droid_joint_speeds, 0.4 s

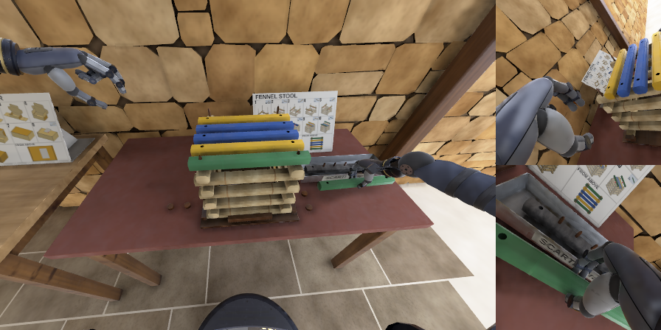R joints 71 78 -87 95 72 -40 20, 549 -446 53, 0 0 -100, 100 9 0, 28, tips 15 25 125, 24 68 126, 7 69 125, -10 41 57, -21 41 52. L joints 104 73 -76 86 132 -66 -40, 547 332 402, 27 -37 -89, -52 72 -45, 44, tips 15 -17 124, 24 -76 125, 6 -76 125, -10 -40 66, -21 -39 59. Torso joints 607. Base. Head -1 45. Camera 131 -1 569, 71 -1 -71, -2 -100 0

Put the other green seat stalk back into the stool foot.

[0.05, 0.03, 0.04, 0.03, 0.03, -0.08, -0.02, 0.85, -0.002, -0.003, 0.001, 0.000, 0.000, 0.000, 0.000, 0.000, 0.000, 0.000, 0.003, -0.003, 0.000, 0.000, 0.000, 0.00, 0.00, 0.00, 0.00, 0.00, 0.00, 0.00, 0.54, 0.000, 0.000, 0.000, 0.000, 0.000, 0.000, 0.000, 0.000, 0.000, 0.000, 0.000, 0.000, 0.000, 0.000, 0.000, 0.000, 0.000, 0.000, 0.000, 0.00, 0.00]
